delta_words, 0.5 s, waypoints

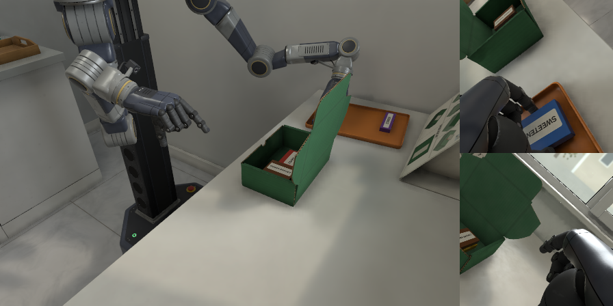R -118 371 606, 41 91 -12, 87 -42 -26, 72, tips 15 -12 123, 15 106 123, 6 44 74, -10 40 66, -22 39 60. L 303 547 963, 0 100 0, 52 0 85, 29, tips 15 -17 124, 15 -76 125, 6 -45 63, -10 -42 56, -22 -41 51. Base. Camera 565, -2 57 82, 100 4 0

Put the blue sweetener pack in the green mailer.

R right 0 tipaway 0 close 1t500500500i500500500m500500500r501500501l500500500 L left 3 up 68 near 4 tipaway 0 close 15t501484497i502516497m500500500r500500500l501501500 B500500500
